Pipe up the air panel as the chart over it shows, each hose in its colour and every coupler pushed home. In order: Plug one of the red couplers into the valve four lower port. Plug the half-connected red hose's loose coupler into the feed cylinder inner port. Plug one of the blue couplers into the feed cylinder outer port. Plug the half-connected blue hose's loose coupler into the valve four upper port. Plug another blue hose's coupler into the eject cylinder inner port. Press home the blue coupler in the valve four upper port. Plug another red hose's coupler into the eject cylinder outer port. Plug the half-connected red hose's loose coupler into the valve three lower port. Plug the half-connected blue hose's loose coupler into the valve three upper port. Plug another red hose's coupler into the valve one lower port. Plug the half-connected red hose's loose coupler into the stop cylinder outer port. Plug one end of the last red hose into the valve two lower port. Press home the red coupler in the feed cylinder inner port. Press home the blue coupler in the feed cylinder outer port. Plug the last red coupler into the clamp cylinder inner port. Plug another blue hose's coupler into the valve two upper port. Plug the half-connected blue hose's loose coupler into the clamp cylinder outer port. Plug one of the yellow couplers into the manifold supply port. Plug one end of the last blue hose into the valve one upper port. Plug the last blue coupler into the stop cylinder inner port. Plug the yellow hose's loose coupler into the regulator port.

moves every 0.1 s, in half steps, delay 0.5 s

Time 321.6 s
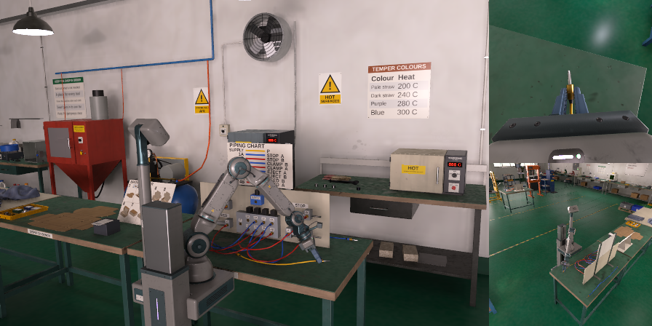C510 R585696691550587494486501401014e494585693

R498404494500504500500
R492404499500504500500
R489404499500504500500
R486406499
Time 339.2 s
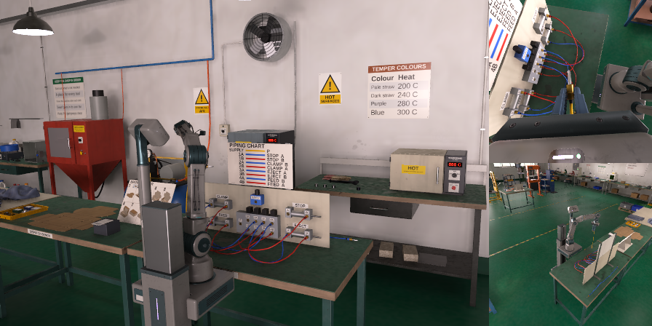C510 R449595765549587490479501402014e447571692

hold
hold
hold
hold
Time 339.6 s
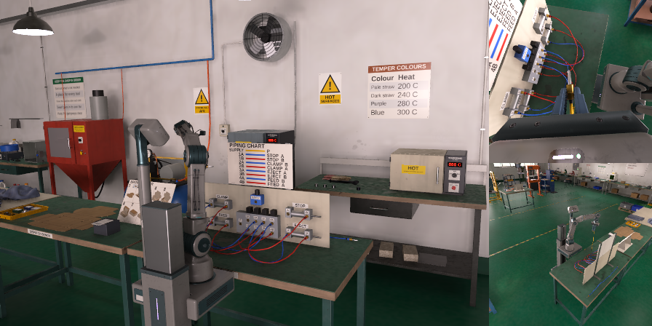C510 R449595765549587490479501402014e447571692

hold
hold
hold
hold
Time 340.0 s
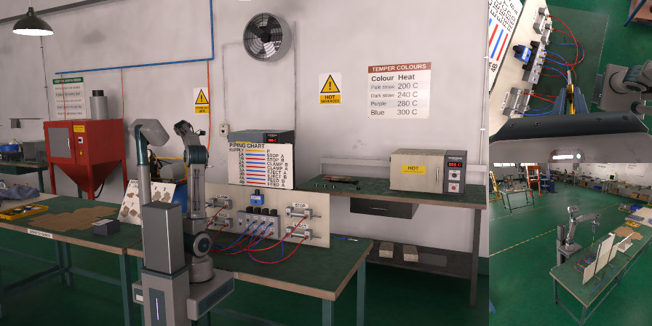C510 R449595765549587490479501402014e447571692

hold
hold
hold
hold
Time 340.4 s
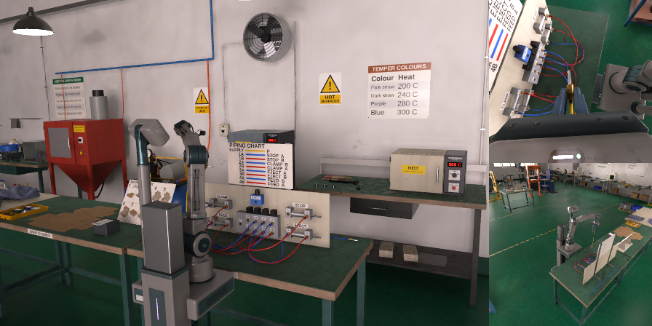C510 R449595765549587490479501402014e447571692

hold
hold
hold
hold
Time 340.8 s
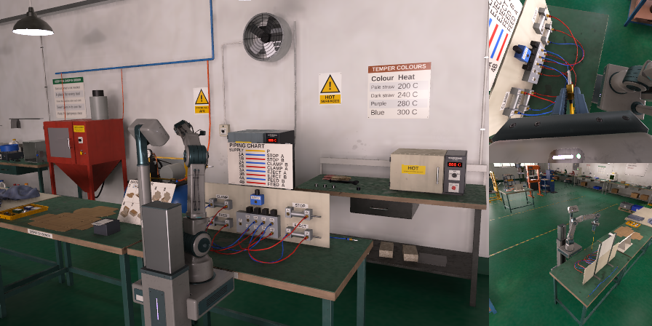C510 R449595765549587490479501402014e447571692

hold
hold
hold
hold
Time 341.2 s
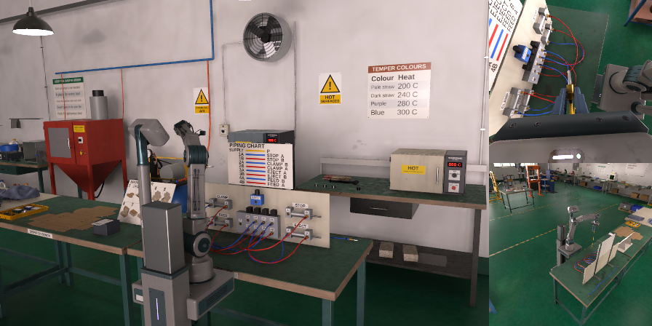C510 R449595765549587490479501402014e447571692

hold
hold
hold
hold
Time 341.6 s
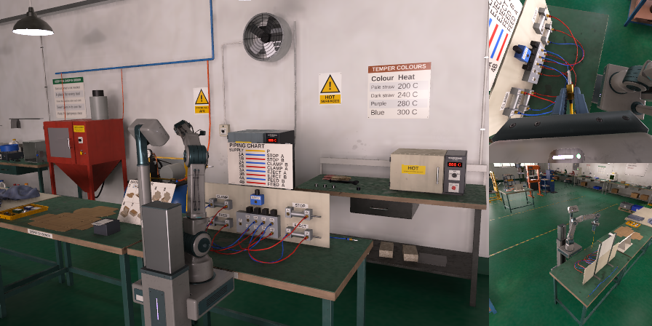C510 R449595765549587490479501402014e447571692

hold
hold
hold
hold
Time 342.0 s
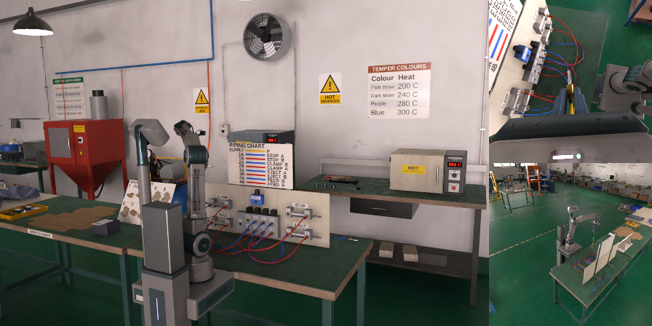C510 R449595765549587490479501402014e447571692

hold
hold
hold
hold
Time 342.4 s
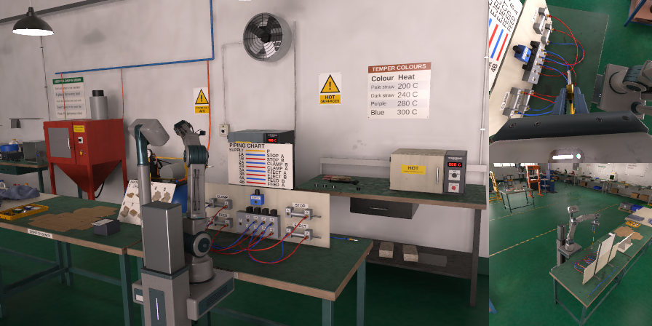C510 R449595765549587490479501402014e447571692

hold
hold
hold
hold
